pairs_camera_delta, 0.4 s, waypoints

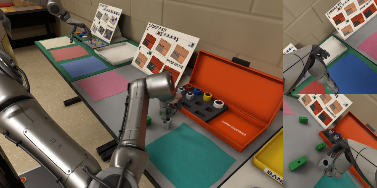R 110 86 798, 1 83 56, 56 -46 68, 48, tips 13 19 134, 26 83 135, 6 83 135, -11 43 71. L -387 -348 1246, 0 83 56, -85 29 -44, 104, tips 9 10 133, 25 -112 135, 6 -113 135, -11 -113 131. Base. Camera 585, 0 -83 -56

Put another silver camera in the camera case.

R: position x=-2 y=+21 z=+19 rotation rx=-0.1 ry=-0.4 rz=+0.5 grip=+1 thumb thumb_x=+0 thumb_y=+0 thumb_z=+0 index index_x=+0 index_y=+0 index_z=+0 middle middle_x=+0 middle_y=+0 middle_z=+0 ring ring_x=+0 ring_y=+0 ring_z=-1 | L: position x=+0 y=+0 z=+0 rotation rx=+0.1 ry=-0.1 rz=-0.1 | base forward=+0 left=+0 turn_left=+0.0
